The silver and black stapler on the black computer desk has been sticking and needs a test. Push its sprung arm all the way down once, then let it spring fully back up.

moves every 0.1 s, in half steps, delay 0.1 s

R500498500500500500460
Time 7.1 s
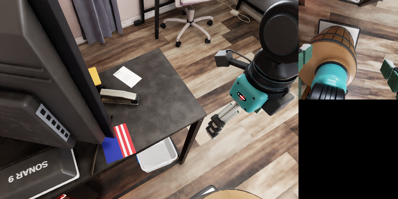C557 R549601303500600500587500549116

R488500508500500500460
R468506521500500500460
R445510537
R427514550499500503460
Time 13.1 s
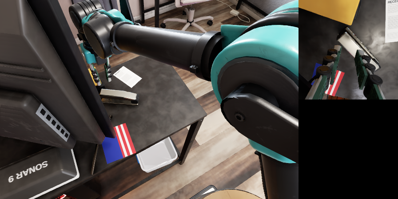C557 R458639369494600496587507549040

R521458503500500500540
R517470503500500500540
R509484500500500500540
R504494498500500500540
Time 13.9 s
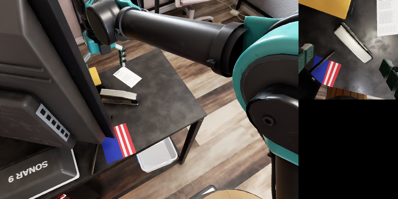C557 R461633370494600496587507549116

hold
hold
hold
hold
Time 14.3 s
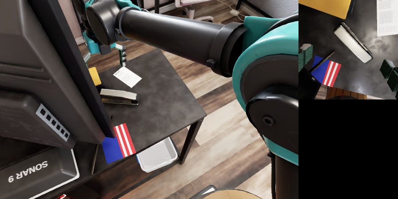C557 R461633370494600496587507549116

hold
hold
hold
hold
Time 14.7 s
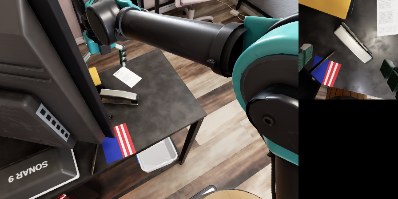C557 R461633370494600496587507549116

done
